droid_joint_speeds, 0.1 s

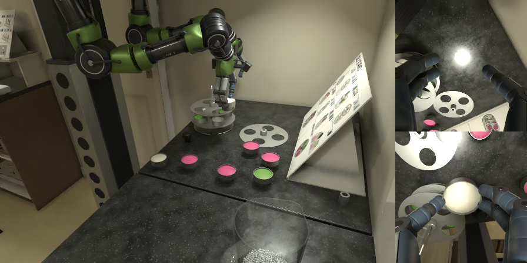R joints -22 8 97 35 -85 119, 485 13 1022, 1 0 -100, -7 -100 0, 45, tips 0 -31 145, 12 32 146, -12 30 147. L joints 5 -16 120 -25 -73 -140, 407 293 1013, 0 -1 -100, 71 70 -1, 59, tips 0 39 145, 12 -37 146, -12 -37 146. Torso joints 820. Base. Camera 771 -762 1353, -41 78 -48, 90 43 -7

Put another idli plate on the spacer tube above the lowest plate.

[-0.32, 0.11, -0.20, 0.03, 0.10, -0.01, 0.76, 0.000, 0.000, 0.000, 0.000, 0.000, 0.000, 0.000, 0.000, 0.000, 0.00, 0.00, 0.01, 0.00, -0.01, -0.01, 0.53, 0.000, 0.000, 0.000, 0.000, 0.000, 0.000, 0.000, 0.000, 0.000, 0.000, 0.000, 0.000, 0.00]
